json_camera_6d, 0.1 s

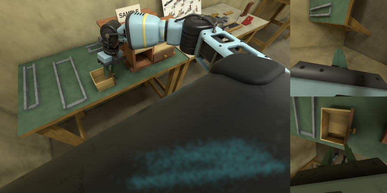R -187 -127 595, -28 61 74, 56 -53 64, 36. L -620 241 347, -28 -17 94, 37 89 27, 0. Base. Head -32 57. Camera 538, 0 -54 -84
{"right": {"position": [-0.187, -0.127, 0.595], "rotation": [-0.781, -0.595, 0.190, 0.558, -0.528, 0.640], "gripper": 0.036}, "left": {"position": [-0.620, 0.241, 0.347], "rotation": [0.888, -0.421, 0.184, 0.366, 0.890, 0.271], "gripper": 0.000}, "base": [0.000, 0.000, 0.000], "head": [-0.555, 0.997]}

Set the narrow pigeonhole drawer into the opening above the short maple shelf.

{"right": {"position": [-0.189, -0.127, 0.594], "rotation": [-0.885, -0.465, 0.022, 0.352, -0.637, 0.686], "gripper": 0.036}, "left": {"position": [-0.620, 0.241, 0.347], "rotation": [0.888, -0.421, 0.184, 0.366, 0.890, 0.271], "gripper": 0.000}, "base": [0.000, 0.000, 0.000], "head": [-0.553, 0.997]}
